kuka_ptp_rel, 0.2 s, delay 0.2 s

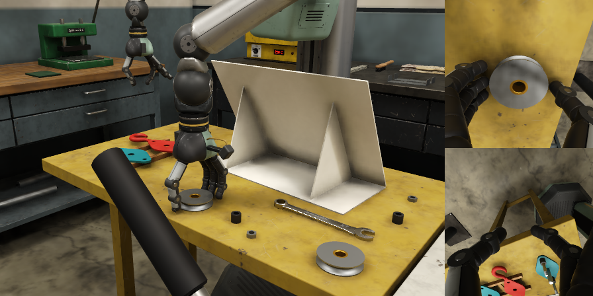R joints 116 61 -128 124 -71 2 -30, 421 -318 1004, 0 0 -100, -100 0 0, 32, tips 0 -26 145, 23 100 131, 0 24 147, -23 100 132. L joints 94 50 -126 88 -57 3 -33, 530 380 878, 0 0 -100, 95 33 0, 81, tips 0 51 145, 23 -49 146, 0 -48 146, -23 -50 146. Torso joints 828. Base. Camera 864 1139 1263, -44 -84 -32, -89 46 0

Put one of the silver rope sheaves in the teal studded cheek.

R: GRIP(31.9)
L: GRIP(70.1)
L: SET_thumb({thumb_x 0.0, thumb_y -2.3, thumb_z 0.3})
L: SET_index({index_x 0.0, index_y 2.9, index_z 0.0})
L: SET_middle({middle_x 0.0, middle_y 3.1, middle_z 0.0})
L: SET_ring({ring_x 0.0, ring_y 3.7, ring_z 0.0})
